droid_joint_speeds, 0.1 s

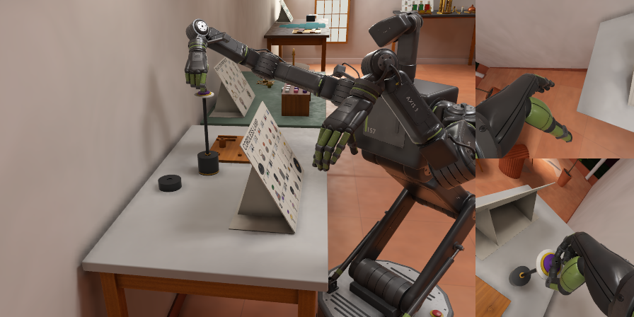R joints 117 57 -83 45 114 -103 -55, 500 -458 302, 0 1 -100, 57 82 1, 11, tips 17 28 106, 18 64 108, 6 44 74, -10 40 66, -21 39 60. L joints 87 30 -36 89 51 -115 33, 549 215 297, 0 0 -100, -100 0 0, 96, tips 15 12 123, 21 -106 124, 4 -106 125, -13 -107 122, -28 -104 102. Torso joints 284. Base. Camera 1267 873 708, -51 -76 -40, -82 57 -3

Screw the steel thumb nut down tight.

[0.00, 0.00, 0.00, 0.00, 0.00, 0.00, 0.00, 1.00, 0.012, 0.087, -0.029, 0.017, -0.099, -0.048, 0.000, 0.000, -0.021, 0.000, 0.010, -0.016, 0.001, -0.004, -0.015, 0.00, 0.00, 0.00, 0.00, 0.00, 0.00, 0.00, 0.00, 0.000, 0.000, 0.000, 0.000, 0.000, 0.000, 0.000, 0.000, 0.000, 0.000, 0.000, 0.000, 0.000, 0.000, 0.000, 0.000, 0.000, 0.000, 0.00]
